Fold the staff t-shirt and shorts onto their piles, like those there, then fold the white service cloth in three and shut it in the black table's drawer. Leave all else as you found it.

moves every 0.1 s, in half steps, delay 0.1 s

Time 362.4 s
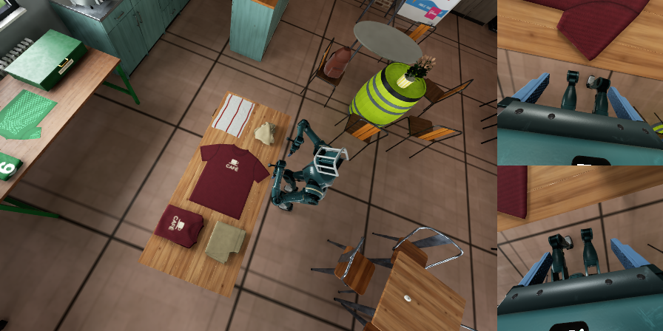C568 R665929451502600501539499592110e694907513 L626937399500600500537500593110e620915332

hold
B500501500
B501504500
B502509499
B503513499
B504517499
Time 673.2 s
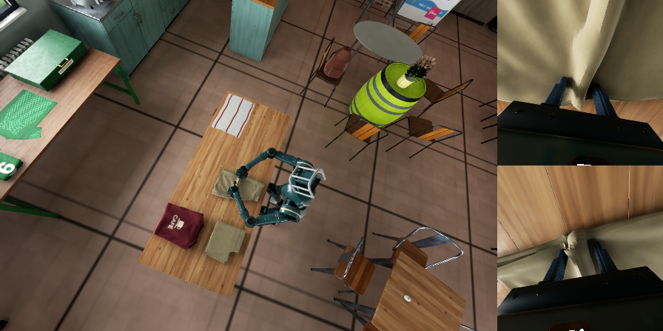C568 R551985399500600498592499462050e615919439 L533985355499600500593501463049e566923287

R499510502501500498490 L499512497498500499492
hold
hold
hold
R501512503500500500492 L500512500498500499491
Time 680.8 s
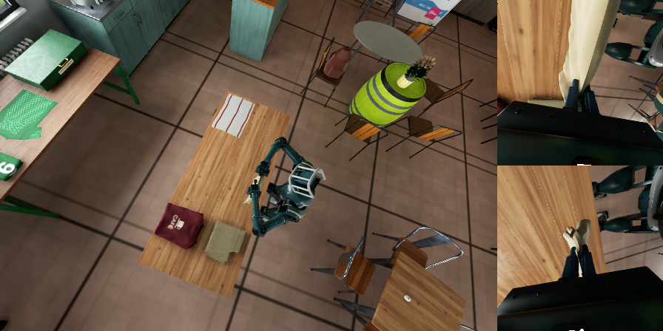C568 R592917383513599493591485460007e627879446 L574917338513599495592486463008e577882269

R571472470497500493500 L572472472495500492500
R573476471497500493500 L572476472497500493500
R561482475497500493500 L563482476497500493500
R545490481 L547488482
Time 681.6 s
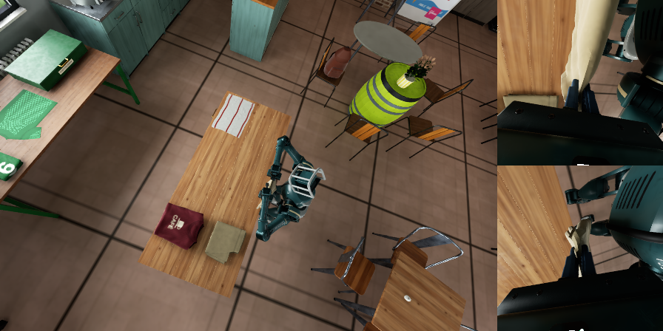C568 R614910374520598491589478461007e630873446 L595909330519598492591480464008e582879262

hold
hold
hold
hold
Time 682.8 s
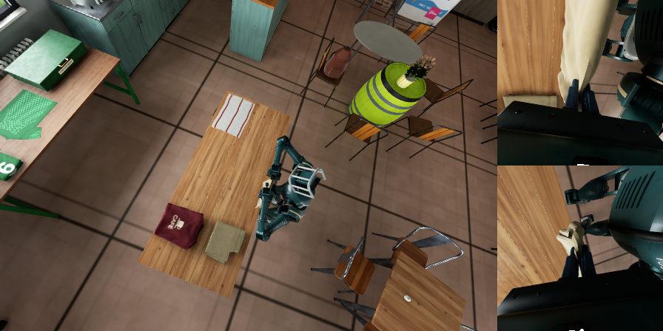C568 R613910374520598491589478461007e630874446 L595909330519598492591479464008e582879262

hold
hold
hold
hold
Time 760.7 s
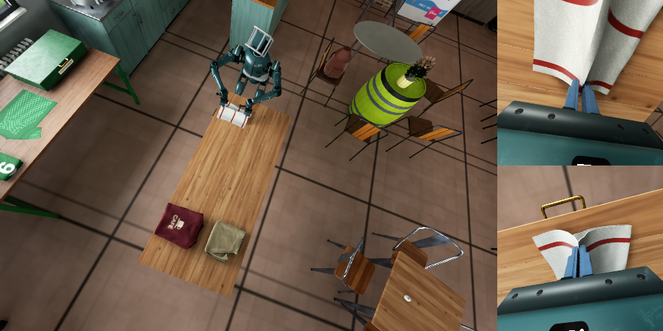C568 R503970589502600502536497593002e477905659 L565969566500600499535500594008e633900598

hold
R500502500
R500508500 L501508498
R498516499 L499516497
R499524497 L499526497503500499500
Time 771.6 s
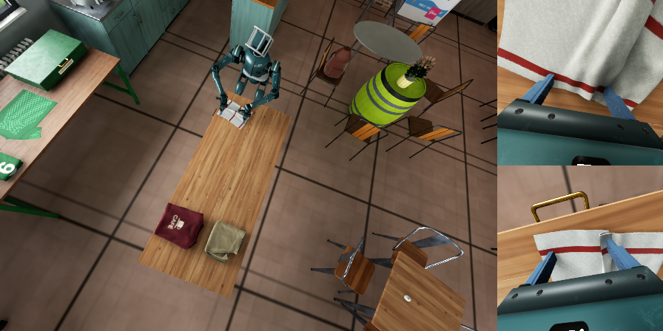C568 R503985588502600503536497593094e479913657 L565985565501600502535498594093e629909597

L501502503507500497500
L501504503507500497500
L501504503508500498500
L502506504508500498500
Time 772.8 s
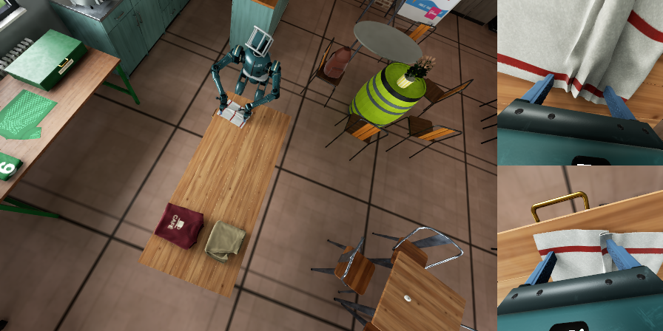C568 R503985588502600503537497593094e479913657 L567984570503600507535492593094e631909597

L506504516
L506504516
L508504514
L508504514
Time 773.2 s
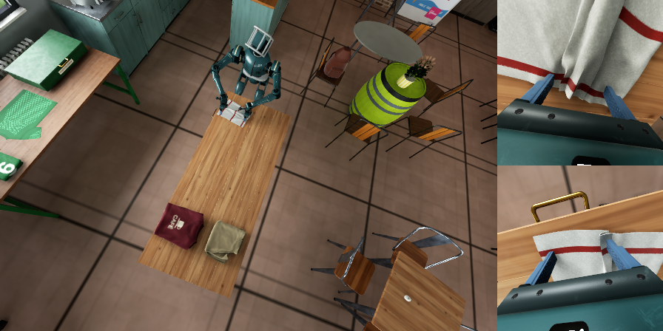C568 R503985588502600503537497593094e479913657 L568984572503600507535492593094e633908597

hold
hold
hold
R498488499498500499497 L499490497500500500497
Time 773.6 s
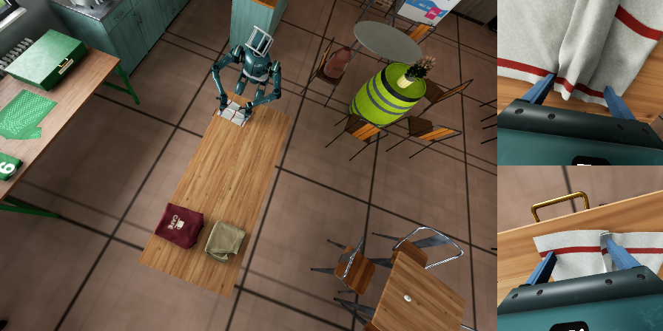C568 R503985588502600503537497593094e479913657 L569984574503600508535492593094e634908597

R497472498498500499487 L497476493497500501487
R493464496 L492468483494502501500
R492468495499500502485 L487470475493506500485
R488478490499502502500 L479478465494508501500
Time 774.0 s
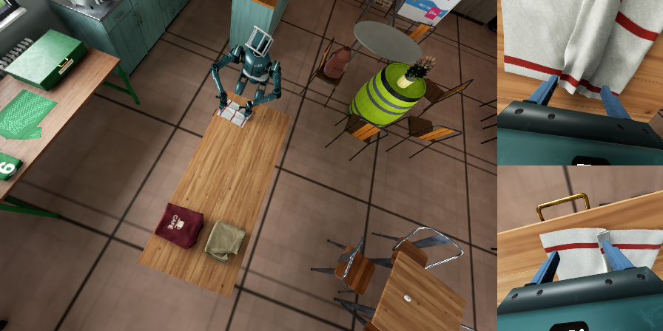C568 R502979587502600502537497593077e478911657 L568979572502600505536495593077e634906597

R484484485497502501483 L473484457496510502484
R481490481 L471492448497512501500
R481494478500502500490 L467494444497512501490e440508509
R483498482500502500500 L468498449496508502500
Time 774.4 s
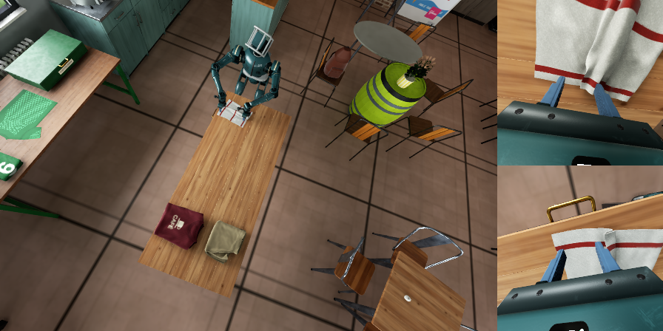C568 R498976584502600501538499593051e479909657 L562976562502600502543497590052e627907598

R487500487499502502500 L475502461497506501500
R491500492 L486502477
hold
L500500500499500502500
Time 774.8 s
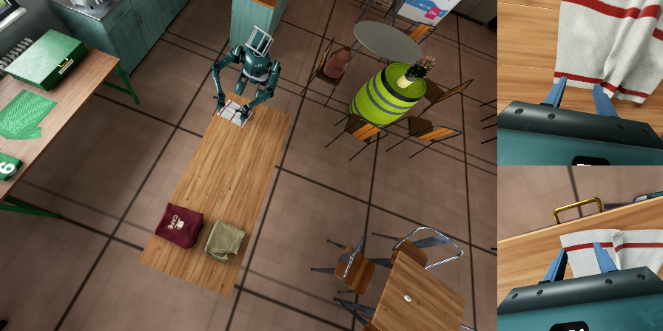C568 R496976581501600500539499592050e481910655 L557976555502600501547498588050e615909600

hold
hold
R500506496500500500503 L498506489500500500503
R502514494500500500496 L495514478499498502496
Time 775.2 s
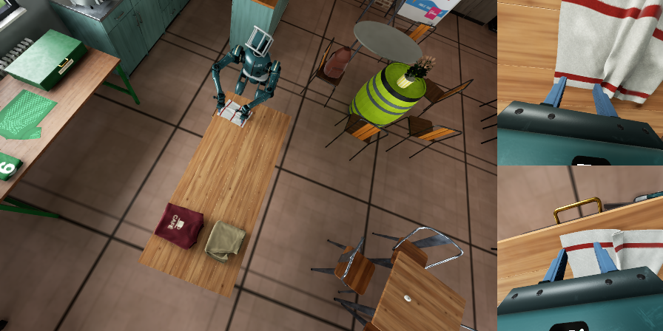C568 R496976581501600500539499592050e481910655 L557976554501600501547499588050e616909600

R501528491 L494526475497498501500
R498536492 L497532479497498501500
R499536494 L498532489
R499528497 L498528496
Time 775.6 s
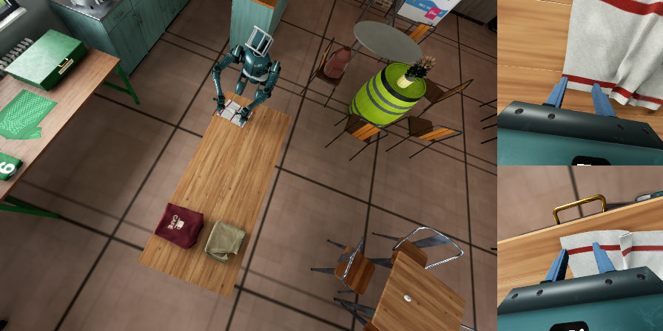C568 R496982579501600501539499592046e483913653 L557982550500600500546500589046e610914602

L498516499
R500504500
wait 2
R500502500 L500502500
R500504500501500498500 L500504500
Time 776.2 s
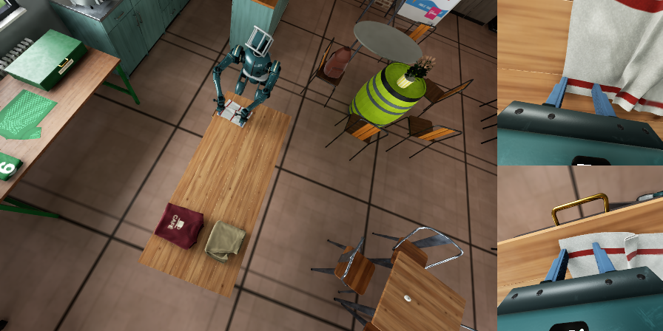C568 R496985579501600500539499592046e484915653 L556985550500600500546500589046e609916602

R500508500 L500506500
R500508500 L500508500
R500508500 L500510500
R500510500500500500500
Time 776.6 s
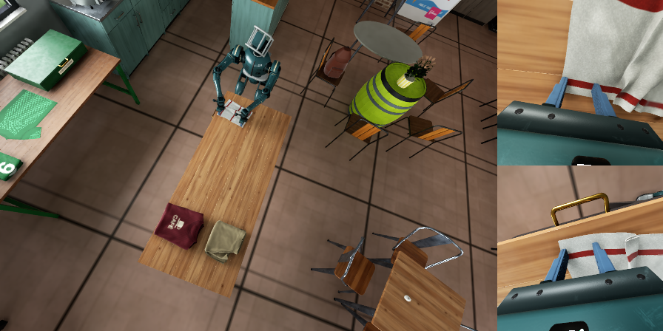C568 R496986579502600501539499592046e484915653 L556985550500600499545500589046e608917603

hold
hold
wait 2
R500510500500500500494 L500510500500500500494
hold
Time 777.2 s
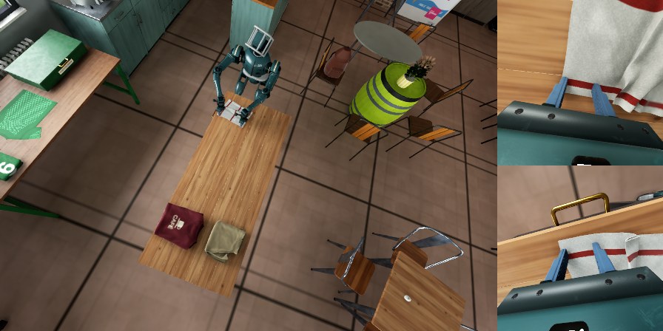C568 R496986579502600500539499592046e484915653 L556985550500600499545500589046e608917603

hold
hold
R499510502500500500494 L501508498500500500494
hold
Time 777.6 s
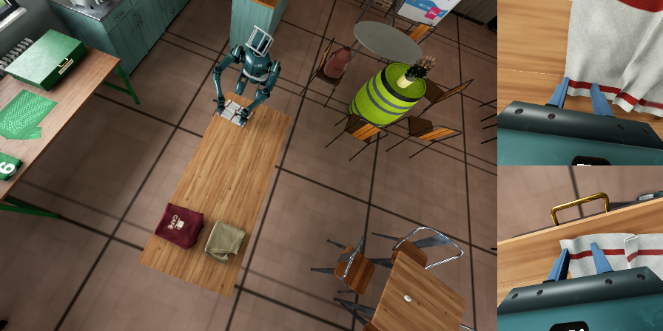C568 R496986579502600500539499592036e484915653 L556985550500600499545500589037e608917603

hold
L500510500
R498510499502500501494 L500510500500500500494
hold
hold
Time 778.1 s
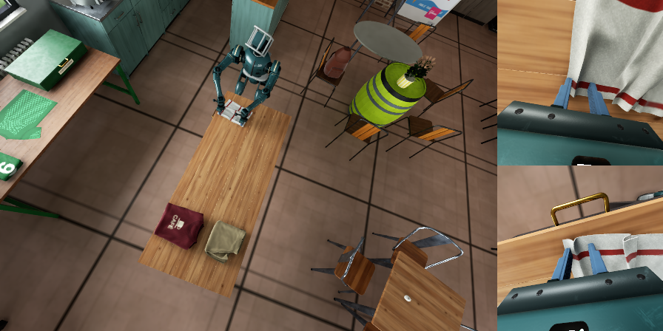C568 R496986579502600500539499592029e484915653 L556985550500600499545501589029e608917603

hold
R499512502501500498494 L499508497502500501494
L499510497
R499510502 L500510500500500500500
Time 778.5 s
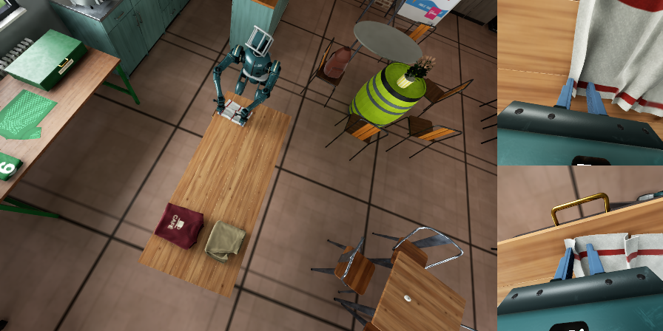C568 R496986579502600500539499592023e484915653 L556985550500600499545500589023e608917603

hold
hold
hold
hold
R499512502
hold
hold
R499510502
hold
hold
R499512502
L500508500
hold
R499510502 L500510500
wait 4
R499512502
hold
hold
hold
R499510502
hold
hold
R499512502
hold
hold
R499510502
hold
hold
R499512502
hold
hold
R499510502
hold
hold
R499512502
hold
hold
R499510502
hold
hold
R499512502
hold
hold
hold
R499510502500500500494 L500510500500500500494
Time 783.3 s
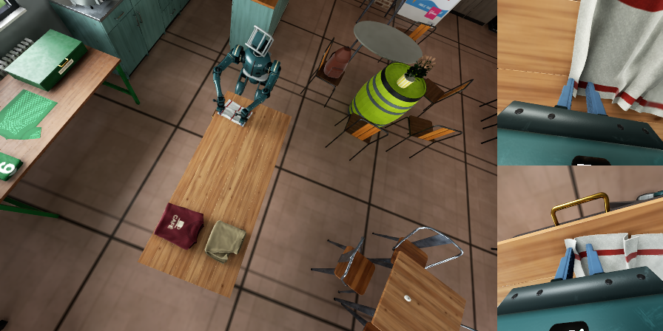C568 R496986579502600500539499592023e484915653 L556985550500600499545501589023e608917603

hold
hold
hold
R497512501502500501494 L501510498503500499494
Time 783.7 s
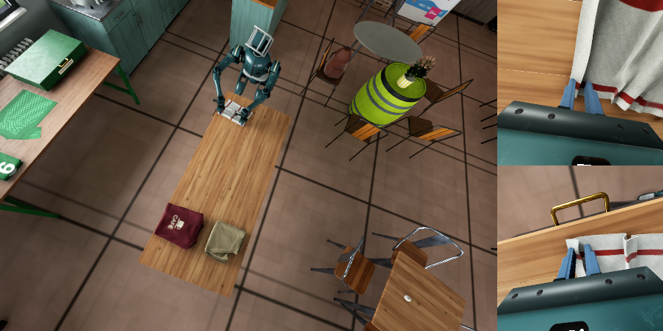C568 R496986579502600500538500592017e484915653 L556985550500600499545501589018e609917603

hold
R499512502 L500510500500500500500
hold
R499510502501500498495 L500510500500500500495
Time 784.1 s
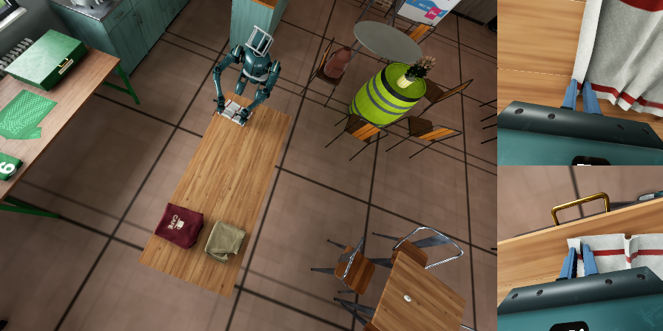C568 R496986579502600500538500592013e484915653 L556985550500600499545501589013e608917603

hold
hold
R499512502
R499512502502500501495
hold
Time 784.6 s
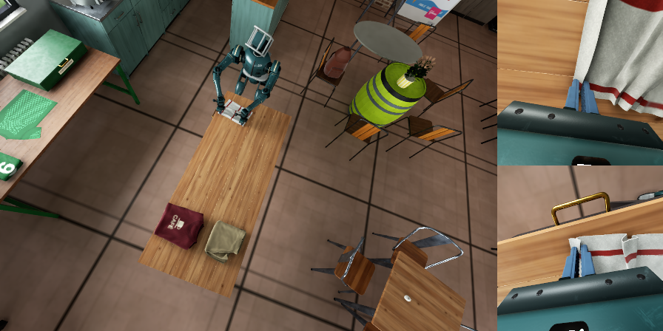C568 R496986579502600500538499592006e484916653 L556985549500600499545501589007e608917603

hold
hold
R500510504
hold
hold
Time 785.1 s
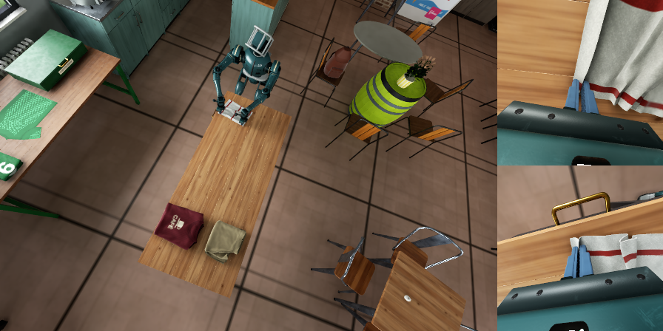C568 R496986579502600500538500592002e484915653 L556985549500600499545501589007e608917603

R499512502
hold
hold
R499510502
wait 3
R499512502
hold
hold
R499510502
hold
L502512501
R499512502
L501510503
hold
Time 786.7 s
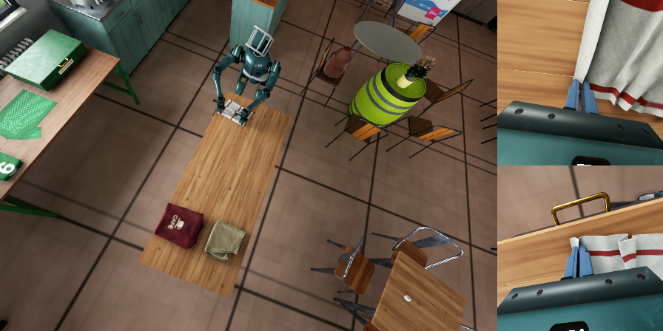C568 R496986579502600500538500592002e484915653 L556985549500600499545501589007e608917603

R499510502
hold
hold
hold
hold
R499512502
hold
hold
R499510502
L502512501
hold
R499512502 L502510501
hold
hold
hold
R499510502
hold
hold
hold
hold
R499512502
hold
hold
R499510502 L502512501
hold
L502510501
R499512502
hold
hold
R499510502
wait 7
R500506504 L502506504
R501500506502502501500 L503500507
